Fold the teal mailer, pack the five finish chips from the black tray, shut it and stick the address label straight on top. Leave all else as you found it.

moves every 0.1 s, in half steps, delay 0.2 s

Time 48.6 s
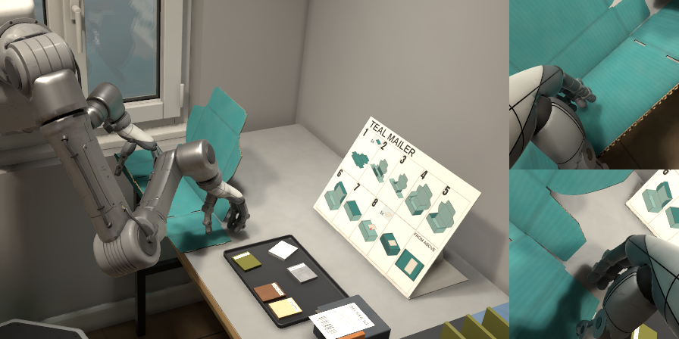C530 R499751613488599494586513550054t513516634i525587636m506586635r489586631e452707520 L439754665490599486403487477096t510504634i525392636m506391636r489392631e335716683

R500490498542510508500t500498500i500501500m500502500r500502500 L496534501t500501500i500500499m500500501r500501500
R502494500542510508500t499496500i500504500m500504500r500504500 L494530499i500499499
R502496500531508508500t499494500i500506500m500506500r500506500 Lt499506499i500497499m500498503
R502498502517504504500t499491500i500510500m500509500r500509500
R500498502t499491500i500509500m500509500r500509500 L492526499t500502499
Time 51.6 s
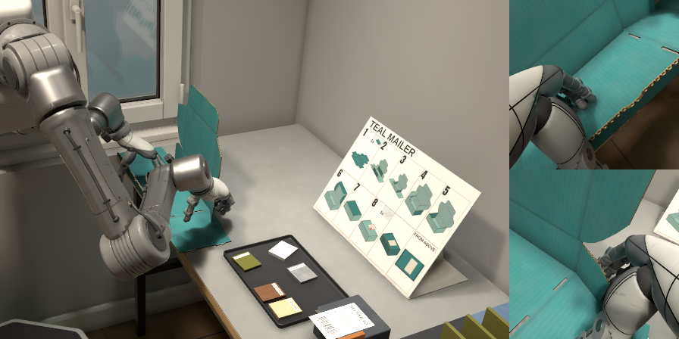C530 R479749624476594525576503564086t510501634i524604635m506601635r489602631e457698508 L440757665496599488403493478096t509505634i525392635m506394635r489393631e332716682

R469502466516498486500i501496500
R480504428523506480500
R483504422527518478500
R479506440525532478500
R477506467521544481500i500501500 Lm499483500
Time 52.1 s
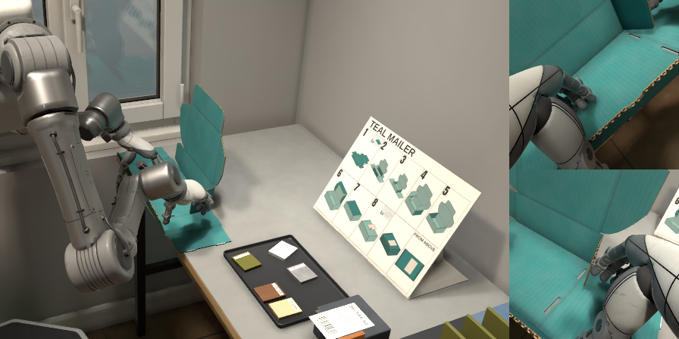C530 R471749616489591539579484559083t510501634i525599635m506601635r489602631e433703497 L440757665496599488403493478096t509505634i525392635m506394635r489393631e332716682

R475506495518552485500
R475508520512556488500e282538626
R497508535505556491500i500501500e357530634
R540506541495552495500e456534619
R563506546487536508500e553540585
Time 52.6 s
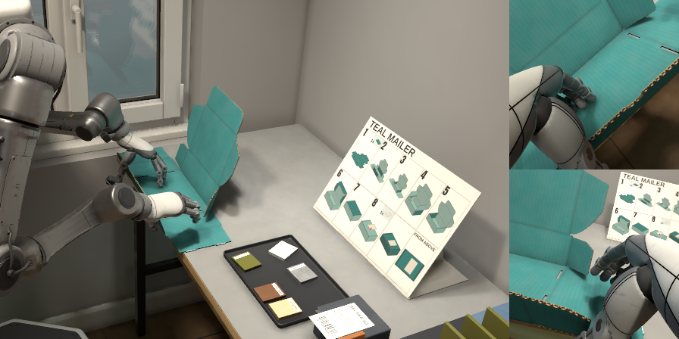C530 R467750615521585549593467517084t510501634i525600635m506601635r489602631e382713517 L439757665496599488403493478097t509505634i525392635m507392634r489393631e332716682

R552512555477512525500e623540553 Lm499485501
R525516563471488536500t500502500e660530534 Lm499485501
R502516568467468537500t500503500e650518535 Lm499485501
R484512571470464529500e616508546 Lm500490501
R477506566478470515500e583504545 Lm501492501
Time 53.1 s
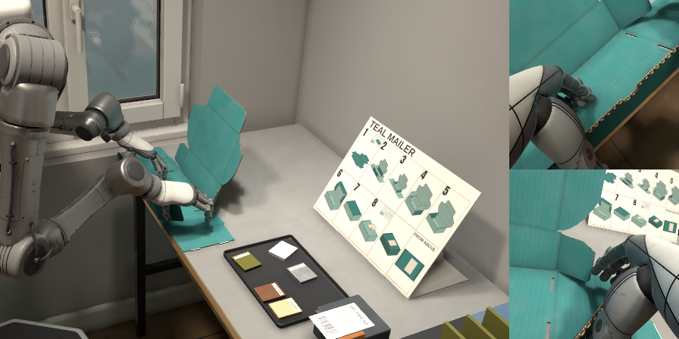C530 R476753628506595530598489516084t510501634i525601635m506601635r489602631e409721532 L440757666496599489403494478099t509505634i525392635m505388635r489393631e332716682

R473504563489478508500e552502541 Lm501493501
R472504559494484503500e526504543
R478500546496490501500t500497499e509502535 Lt500497501i500503501m501499502r500502500
Lt500492501i500506501m501503501r500504500
Rt500497499 Lt500491501m500504501
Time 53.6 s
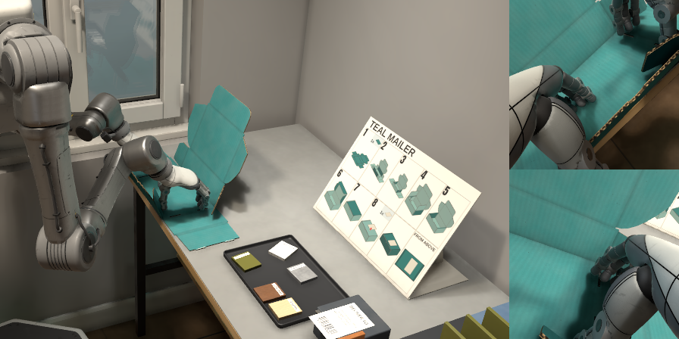C530 R469754643495598518593498536081t511503634i525601635m506601635r489602631e421722542 L440757666496599489403494478099t509505634i525393635m506388634r489393631e332716682

R502502500t499497500 Lt500492501i500504501m500504502
Lt499496500i500502500m500505502r500502500
Rt499497500 Lt499499500m500505503r500503500
Lt499502499i500500499
Li500499500m500504503
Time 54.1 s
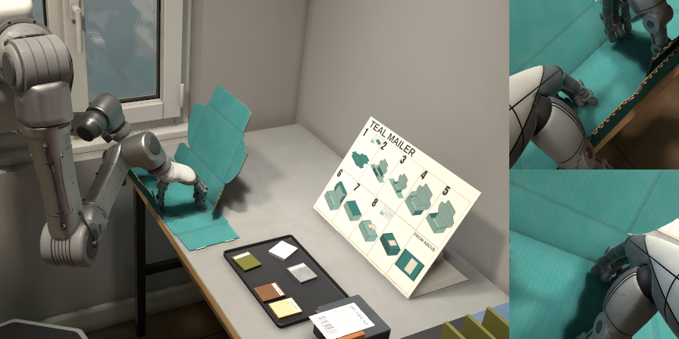C530 R469754644495598518593498536084t510501634i525601635m506601635r489602631e421722543 L440757666496599488403493478087t511497635i525399636m506389632r489398631e332716682

R508498483502504500500 Lt499503500m500503503
R522498454502508502500t500499500 Lt500501500i500500499m500505503r500502500
R531498437502510502500 Li500501500
R531500433502508502500e484496456
R529500437e488494455 Lt500500499i500499500
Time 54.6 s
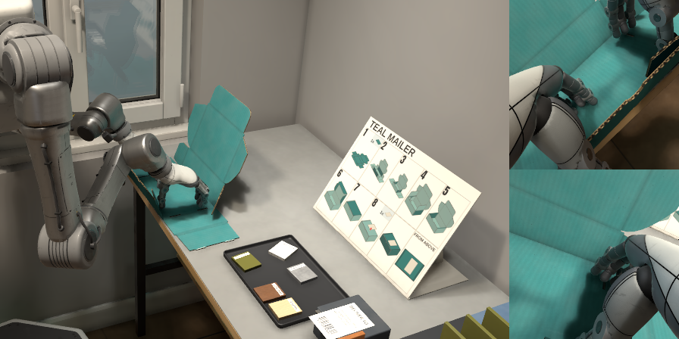C530 R471754638495598520595498532084t510500634i525601635m506601635r489602631e420721537 L440757666496599488403493478090t510501635i525399636m506389632r489400631e332716682

R528498443500502500500t500501500e499492454
R522498458e507490465 Lt499503500i500497500m500503503r500495500
R509500480e503496481 Li500497500m500506503r500494500
Lt499504500i500495500m501504504r500492500
R498500500 Lm501505505
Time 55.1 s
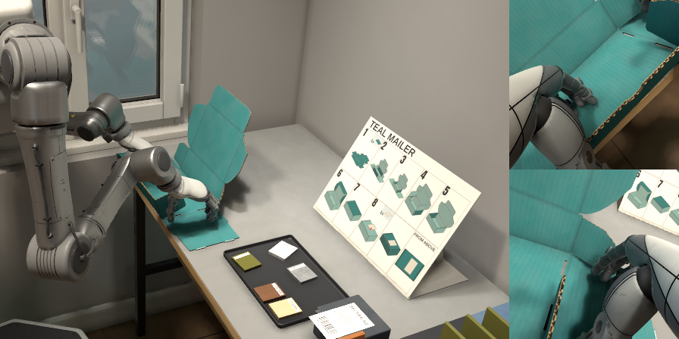C530 R478753624495598521596499529084t510501634i525601635m506601635r489602631e420719528 L440757666496599488403493478094t510503634i525396636m506390632r489397631e332716682

Lt500502500m501506505
R500500500
R515498480498492498500 Lm501506505
R539492450496478499500t500501500i500498500 Lt500499500m501507505
R559490445488472500500t501505500i500495500m500496500r500496500
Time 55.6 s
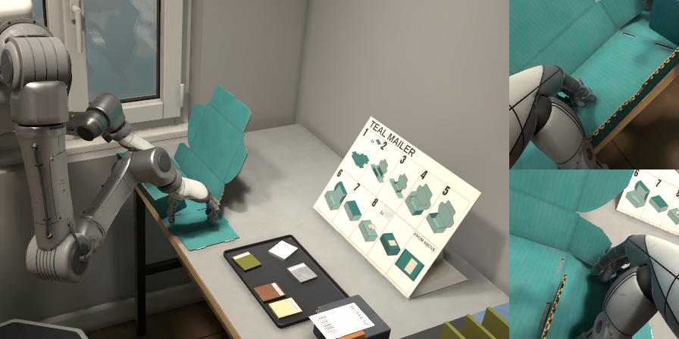C530 R478753624495598520595499530084t510501634i525601635m506601635r489602631e421719526 L440757666496599488403494478099t509506634i525392636m506390634r489392631e332716682

R566490466480474501500t500505501i500497501m500499500r500493500e602464467 Lm500508504
R566490493474478500500t501513501i500493501m500496500r500493500
R560492510472482500500t500502500i500497500m500498500r500499500 Lm501509503
R557494518472484500500t501503500i500494500m500494500r500498500
R555494520472486500500t500501499m500492500r500495500
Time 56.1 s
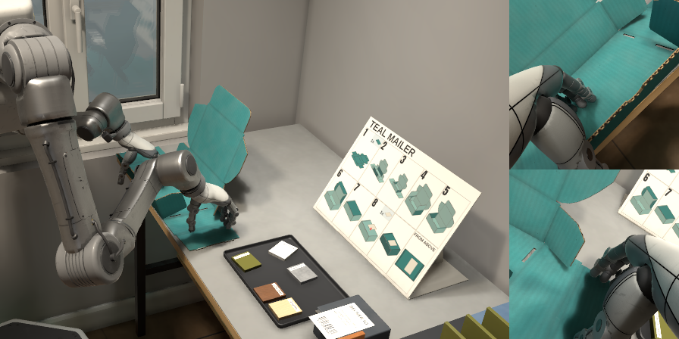C530 R495751615493600501586506551069t512511635i525594636m506597635r489595631e444711521 L441757666497599489403494478097t509505634i525392636m506391635r489392631e332716682

R551500517474488500500t501506500i500494500m500490500r500491500
R540510512478488499500t501509500m500490500r500490500 Lm500509503
R521520505486492498500t501504500i500496500m500495500r500495500
R500528498t501503500i500495500m500496500r500496500
R480522491t500502500i500497500m500499500 Lm501509503
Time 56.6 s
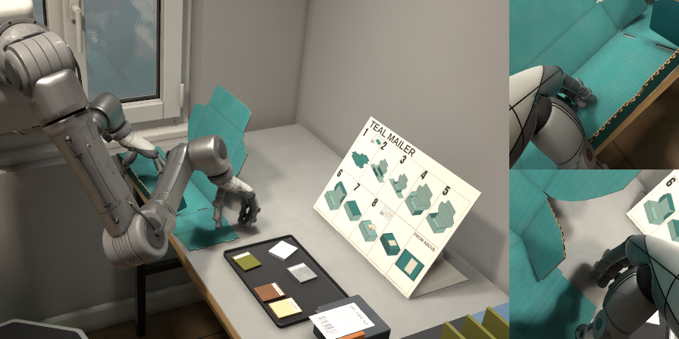C530 R506753618493598480580517557055t513516634i525588636m506586635r489586631e459707531 L441757666497599489403494478097t509505634i525392636m506392635r489392631e332716682

R470510486500500500500t500509499i500495499m500496499
R465506481t501517498i499491499m500494499
R463504479t501516497i499491499m500495499 Lm501510503
R463504479t499494501i500500501m500502501
R459502480t498491502i501498501m500501501r500497500
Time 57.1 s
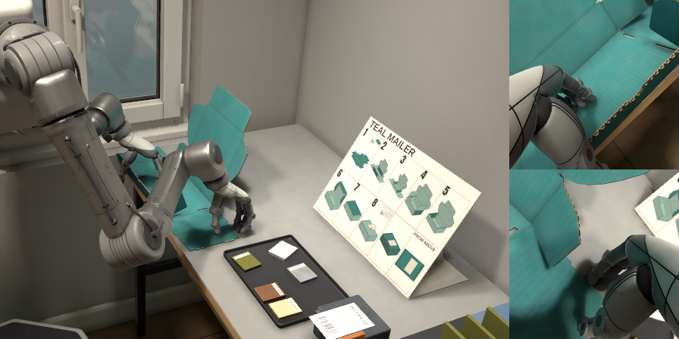C530 R500756614495598479580517557034t515531633i524582635m506579634r489584631e454708527 L441757666496599489403494478096t509505634i525392636m507393635r489392631e332716682

R472492488503508504500t498487502i502500500m500505501r500501500e486502484
R494476501509520505500t499495500i502494499m500501500r499500500
R505468507521524507500t499494500i502497499m500505500r500504500 Lm500505504
R499476506532518510500t500499500i501498500m500503500r500502500 Lm499504504
R492488499538512511500t500497500i500503500m500503500r500503500
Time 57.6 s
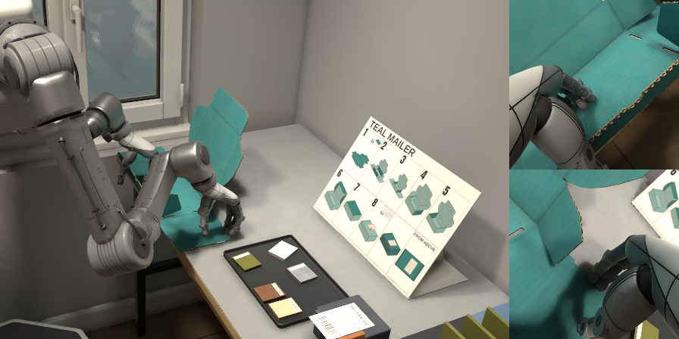C530 R496752613492598485585515550048t513519634i525584635m506583635r488583631e450710524 L440757666496599488403494478095t509505634i525392636m507396635r489392631e332716682

R488494498542510510500t500500499i499501500r500501500 Lm499502503
R488496498544510510500t499497500i499503500m500502500r500503500 Lm499502503
R486498498542512508500t499494500i500506500m500505500r500506500 Lm499501503
R490498499531508506500t498491500i500509500m500509500r500509500
R494498501516504502500t498489500i500511500m500511500r500510500 Lm499500503
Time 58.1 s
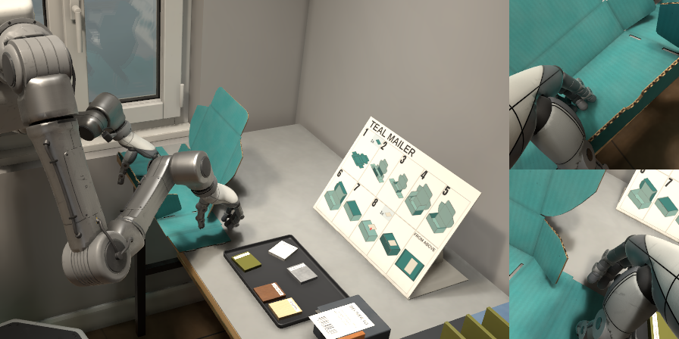C530 R493750614482595525590506544057t513514634i525587636m506588635r489588631e436711514 L440757666496599488403494478095t509505634i525392636m507396635r489392631e332716682

Rt498490500i500510500m500510500r500510500
Lm499499503
hold
R500500500 Lm500498503
Lm500498502
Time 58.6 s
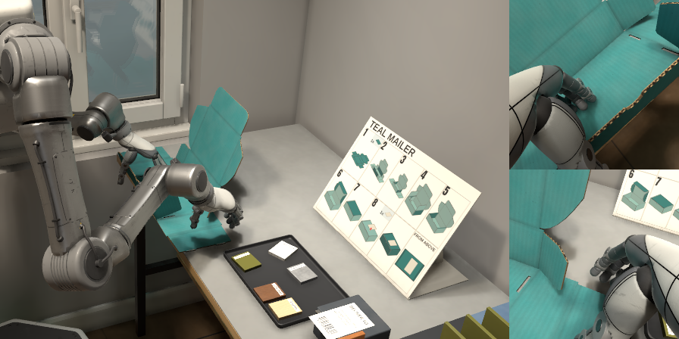C530 R492749614482593532590503542083t511502634i525600636m506600636r489601631e432712513 L440757666496599488403494478095t509505634i525392636m506395635r489392631e332716682

R502502500 Lm500497502
hold
Lm499496503
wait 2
R481502535498498500500 Lm499495503
R461504564495500497500
R441510567493508491500e453536565
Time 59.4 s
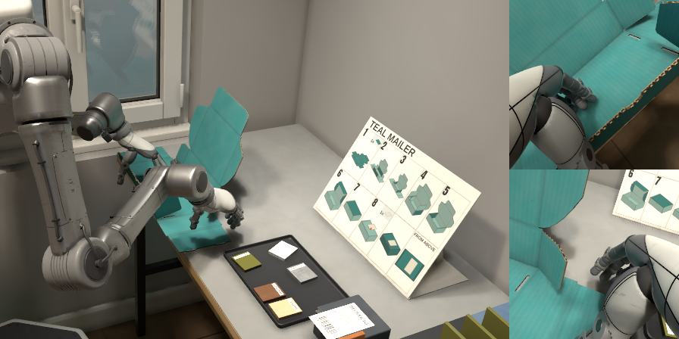C530 R491750616481593532590503543083t511501634i525600636m506600636r489601631e432712514 L440757666496599489403494478096t509505634i525392636m506394635r489392631e332716682

R431514552494516487500 Lm500494502
R434516548492518485500
R443514553488516486500 Lm500493502
R454510557486510490500e473516566
R464506560489502495500e517506548
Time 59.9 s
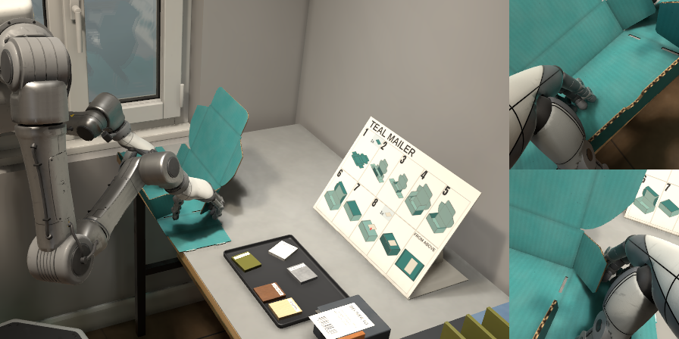C530 R477752629494596527594497533083t511501634i525601635m506600636r489601631e415721532 L440757666496599488403494478096t509505634i525392636m506393635r489392631e332716682

R470504561493494497500e542502536
R476502556496490499500e539500531 Lm499494503
R485500536498492500500
Rt500499499 Lm499493502
Lm499492502
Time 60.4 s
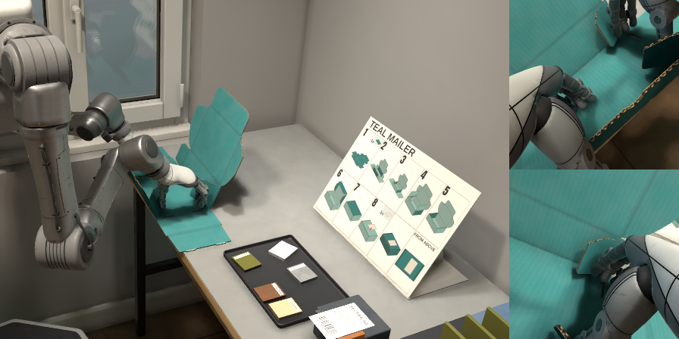C530 R469753644498598520594495534082t511502634i525600636m506600636r489601631e421722542 L440757666496599488403494478096t509505634i525392636m507394635r489392631e332716682

hold
hold
Rt500498500 Lm499492502
hold
R503502495i501501500
